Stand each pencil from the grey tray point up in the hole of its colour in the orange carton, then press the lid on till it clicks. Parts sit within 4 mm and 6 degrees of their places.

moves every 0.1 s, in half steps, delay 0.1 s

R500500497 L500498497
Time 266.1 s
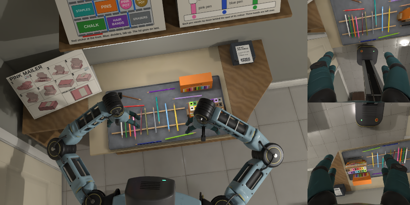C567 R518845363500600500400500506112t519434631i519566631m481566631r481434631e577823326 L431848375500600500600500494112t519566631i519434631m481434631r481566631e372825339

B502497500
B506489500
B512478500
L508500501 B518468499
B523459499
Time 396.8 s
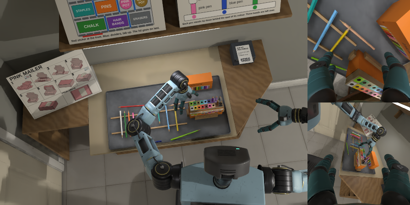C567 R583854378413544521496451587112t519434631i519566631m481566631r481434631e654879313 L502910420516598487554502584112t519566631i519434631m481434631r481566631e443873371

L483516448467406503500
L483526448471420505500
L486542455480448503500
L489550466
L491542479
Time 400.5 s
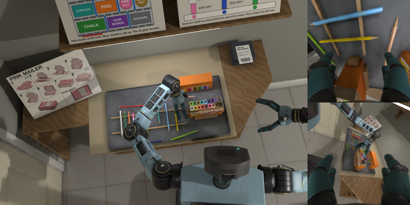C567 R583854378413544521496451587112t519434631i519566631m481566631r481434631e654879313 L498920419523595480507519598112t519566631i519434631m481434631r481566631e440877368

L466532511
L445522540t500489500i500512500m500511500r500489500
L434500568501498502500t500490500i500511500m500511500r500490500
L440484592509496508500t500489499i500511499m500511500r500489500
L456486597518492517500t500489494i500511494m500511496r500489496
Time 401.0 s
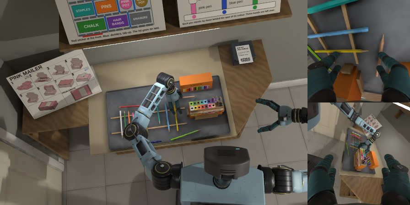C567 R583854378413545521496451587112t519434631i519566631m481566631r481434631e654879313 L488922428523595480506519598080t519548631i519451631m481451632r481550632e442875370

L482510575525490526500t500488487i500512488m500511490r500489491
L503536540530488532500t500484483i500517483m500515484r500485484
L517540512530490532500t500487486i500514485m500514484r500485484
L520530497524492527500t500490490i500511489m500511487r500488487
L515514493516494518500t500492494i500508493m500508491r500492491
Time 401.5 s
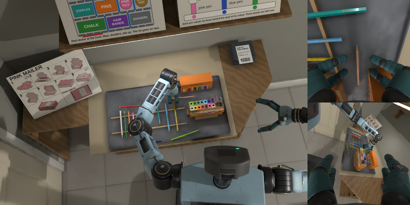C567 R583854378413545521496451587112t519434631i519566631m481566631r481434631e654879313 L487927438504600498497502600039t519527612i519472613m481471614r481529614e446874372

Lt500492497i500508496m500508495r500492495
Lt500490499i500509498m500509497r500492497
Lt500492500i500511499m500510499r500491499
Li500506499m500508499r500494499
Lt500496500i500505500m500505500r500495500
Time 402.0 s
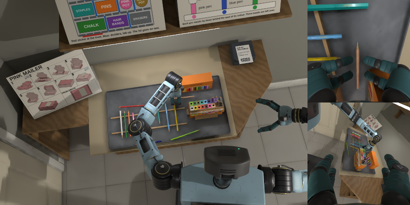C567 R583854378413544521496451587112t519434631i519566631m481566631r481434631e654879313 L488928437500600502495498600014t519515609i519484609m481483609r481518609e446874372

Li500503500m500505500r500495500
Lt500499499i500502499m500502499r500498499
L498500497t500499500i500502500m500502500r500497500
L497504492t500498498i500503498m500503498r500497498
L495510491t500496497i500506496m500506496r500494496
